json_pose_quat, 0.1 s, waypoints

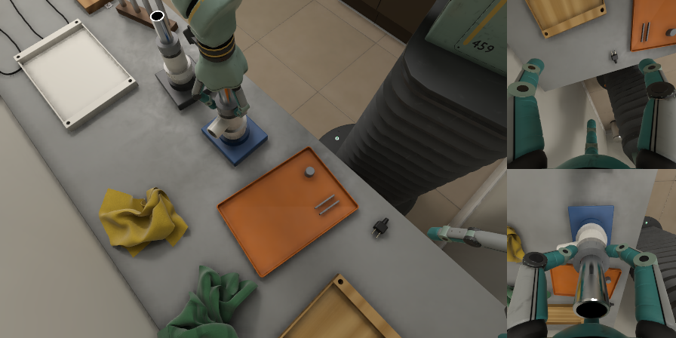R 425 -407 1018, 0 -1 -100, -74 68 0, 47, tips 0 -32 146, 27 16 146, -27 16 146. L 476 105 1121, 0 0 -100, 0 -100 0, 142, tips 0 82 147, 71 -41 147, -71 -41 147. Base. Camera 657 -152 1511, -26 -22 -94, -59 81 -3
{"right": {"position": [0.425, -0.407, 1.018], "rotation": [0.002, 0.402, -0.916, 0.002], "gripper": 0.047, "thumb": [0.000, -0.032, 0.146], "index": [0.027, 0.016, 0.146], "middle": [-0.027, 0.016, 0.146]}, "left": {"position": [0.476, 0.105, 1.121], "rotation": [0.001, -1.000, -0.001, 0.001], "gripper": 0.142, "thumb": [0.000, 0.082, 0.147], "index": [0.071, -0.041, 0.147], "middle": [-0.071, -0.041, 0.147]}, "base": [0.000, 0.000, 0.000]}

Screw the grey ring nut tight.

{"right": {"position": [0.425, -0.407, 1.016], "rotation": [-0.002, 0.156, -0.988, 0.003], "gripper": 0.032, "thumb": [0.000, -0.014, 0.140], "index": [0.007, 0.004, 0.137], "middle": [-0.006, 0.001, 0.136]}, "left": {"position": [0.477, 0.105, 1.120], "rotation": [0.000, -1.000, 0.000, 0.000]}}
